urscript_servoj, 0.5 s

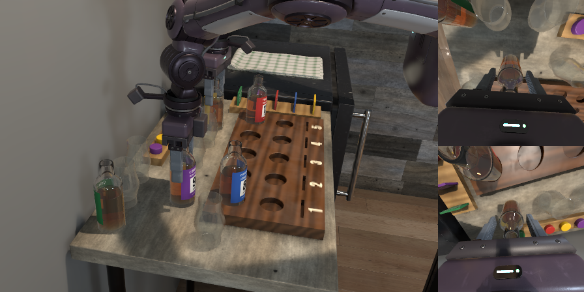R joints 107 26 -127 82 -63 19 -25, 558 -183 952, -1 0 -100, 16 99 0, 66. L joints 103 26 -122 82 -65 15 146, 550 161 942, 0 0 -100, 0 -100 0, 66. Torso joints 781. Base. Camera 351 894 1414, 15 -86 -49, -98 -19 4
servoj([1.8633, 0.4548, -2.2085, 1.4253, -1.1061, 0.3302, -0.4437]) # right
rq_move(101) # right
servoj([1.8008, 0.4487, -2.1273, 1.4343, -1.1431, 0.2633, 2.5526]) # left
rq_move(102) # left
set_torso([0.781])
set_base([0.000, 0.000, 0.0000])

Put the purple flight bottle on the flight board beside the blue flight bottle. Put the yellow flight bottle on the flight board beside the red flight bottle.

servoj([1.8343, 0.4564, -2.2135, 1.4199, -1.0796, 0.3046, -0.4429]) # right
rq_move(194) # right
servoj([1.7952, 0.4480, -2.1278, 1.4325, -1.1406, 0.2598, 2.5523]) # left
rq_move(194) # left
set_base([0.000, 0.000, -0.0001])
